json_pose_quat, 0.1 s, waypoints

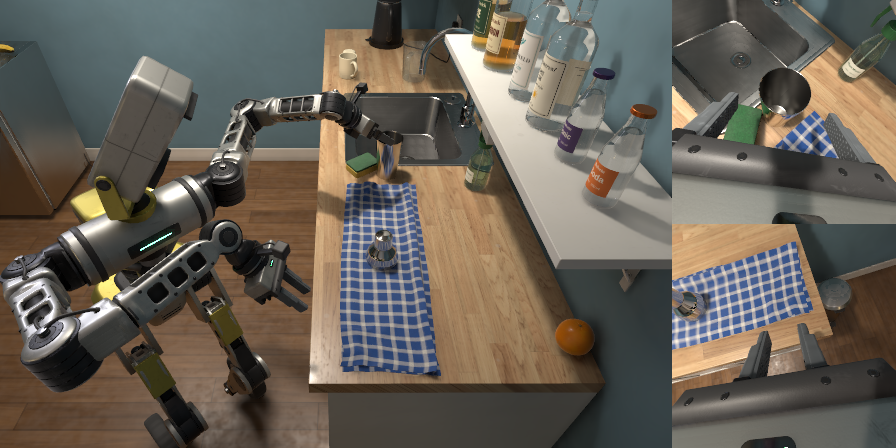R 423 139 1072, 50 43 -75, 65 -76 0, 35. L 133 699 1087, 13 75 -65, 99 -17 0, 110. Camera 859 -202 1775, -52 52 -68, 71 71 0
{"right": {"position": [0.423, 0.139, 1.072], "rotation": [0.123, -0.878, -0.325, -0.329], "gripper": 0.035}, "left": {"position": [0.133, 0.699, 1.087], "rotation": [0.271, -0.693, -0.585, -0.321], "gripper": 0.110}}

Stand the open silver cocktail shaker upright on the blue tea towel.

{"right": {"position": [0.423, 0.139, 1.071], "rotation": [0.123, -0.878, -0.324, -0.331]}, "left": {"position": [0.137, 0.719, 1.066], "rotation": [0.271, -0.696, -0.581, -0.324]}}
